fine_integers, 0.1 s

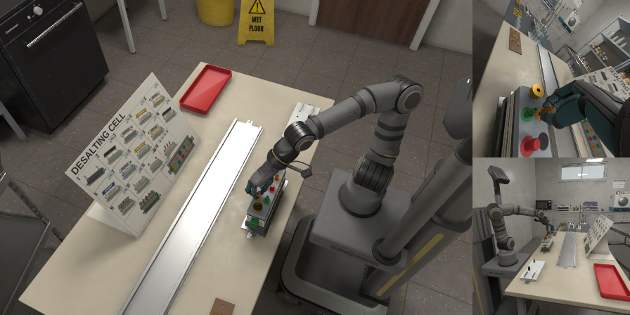R 353 228 118, 4 5 -100, 64 76 7, 5, tips 13 30 104, 20 49 105, 4 46 104. Base. Camera 189 754 1033, 24 -54 -80, -92 -40 0
35309,22753,11774,10705,29284,959,478,1310,3029,10386,2039,4893,10529,446,4640,10390,0,0,0

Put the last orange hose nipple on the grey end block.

35291,22791,12008,10705,29295,911,0,1377,3693,10190,1937,4459,10393,529,4450,10355,2,10,1
